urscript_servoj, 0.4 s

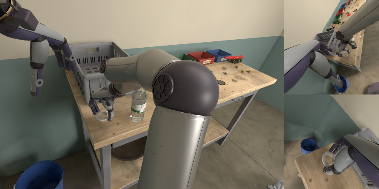R joints -13 23 100 8 32 -48, 518 -148 61, 2 0 -100, 64 77 1, 56, tips 17 10 137, 25 82 138, 6 84 138, -11 31 88. L joints -58 16 86 -32 65 37, 389 -48 313, 0 0 -100, -90 43 0, 106, tips 17 12 136, 28 -115 137, 6 -116 138, -18 -116 134. Camera 11 -175 535, 79 -21 -58, -17 -98 11
servoj([-0.2195, 0.3980, 1.7509, 0.1336, 0.5557, -0.8327]) # right
rq_move(119) # right
set_thumb([0.017, 0.010, 0.137]) # right
set_index([0.025, 0.082, 0.138]) # right
set_middle([0.006, 0.084, 0.138]) # right
set_ring([-0.011, 0.031, 0.088]) # right
servoj([-1.0177, 0.2837, 1.4927, -0.5547, 1.1304, 0.6471]) # left
rq_move(0) # left
set_thumb([0.017, 0.012, 0.136]) # left
set_index([0.028, -0.115, 0.137]) # left
set_middle([0.006, -0.116, 0.138]) # left
set_ring([-0.018, -0.116, 0.134]) # left

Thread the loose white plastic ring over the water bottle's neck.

servoj([-0.2470, 0.3260, 1.5216, 0.0776, 0.8545, -0.7452]) # right
rq_move(163) # right
set_thumb([0.018, 0.030, 0.135]) # right
set_index([0.025, 0.074, 0.137]) # right
set_middle([0.005, 0.073, 0.135]) # right
set_ring([-0.011, 0.029, 0.083]) # right
